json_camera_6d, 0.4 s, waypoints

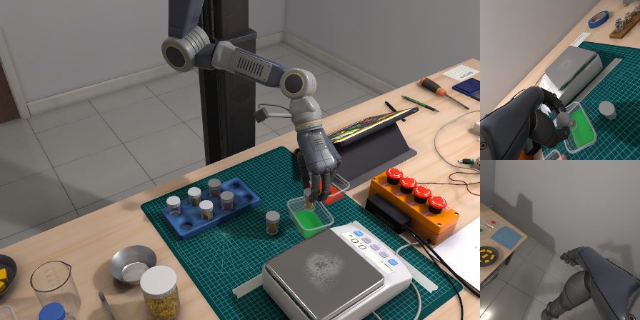R -604 -295 866, 1 79 61, -83 35 -43, 96, tips 15 -12 123, 21 106 124, 4 106 125, -13 107 122, -28 104 102. L 158 69 1002, 2 81 58, -37 -53 76, 25, tips 14 -26 124, 24 -66 125, 6 -66 126, -10 -43 56, -22 -42 51. Camera 1516, -1 -79 -61
{"right": {"position": [-0.604, -0.295, 0.866], "rotation": [0.553, 0.501, -0.666, -0.833, 0.347, -0.431], "gripper": 0.096, "thumb": [0.015, -0.012, 0.123], "index": [0.021, 0.106, 0.124], "middle": [0.004, 0.106, 0.125], "ring": [-0.013, 0.107, 0.122], "little": [-0.028, 0.104, 0.102]}, "left": {"position": [0.158, 0.069, 1.002], "rotation": [-0.930, 0.230, -0.288, -0.368, -0.535, 0.761], "gripper": 0.025, "thumb": [0.014, -0.026, 0.124], "index": [0.024, -0.066, 0.125], "middle": [0.006, -0.066, 0.126], "ring": [-0.010, -0.043, 0.056], "little": [-0.022, -0.042, 0.051]}}

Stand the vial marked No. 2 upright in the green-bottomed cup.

{"right": {"position": [-0.604, -0.296, 0.866], "rotation": [0.553, 0.501, -0.666, -0.833, 0.346, -0.431], "gripper": 0.096, "thumb": [0.015, -0.012, 0.123], "index": [0.021, 0.106, 0.124], "middle": [0.004, 0.106, 0.125], "ring": [-0.013, 0.107, 0.122], "little": [-0.028, 0.104, 0.102]}, "left": {"position": [0.159, 0.087, 1.013], "rotation": [-0.930, 0.230, -0.286, -0.367, -0.535, 0.761], "gripper": 0.010, "thumb": [0.015, -0.035, 0.122], "index": [0.023, -0.061, 0.124], "middle": [0.006, -0.061, 0.124], "ring": [-0.011, -0.042, 0.056], "little": [-0.021, -0.042, 0.051]}}
